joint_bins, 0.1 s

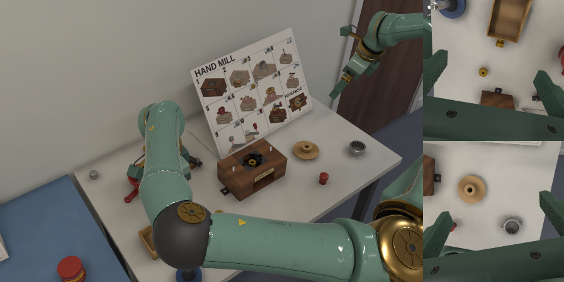R joints 120 60 -104 119 113 -87 70, 496 -250 1036, 34 11 -94, 26 -96 -2, 110. L joints 125 55 -119 93 135 -98 147, 518 347 1011, 0 -1 -100, 100 -9 0, 110. Torso joints 297. Base. Camera -11 649 1731, 57 -45 -69, -64 -77 -2

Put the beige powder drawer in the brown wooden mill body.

126 132 128 130 140 115 141 255 128 128 128 128 128 128 128 255 128 128 128 128
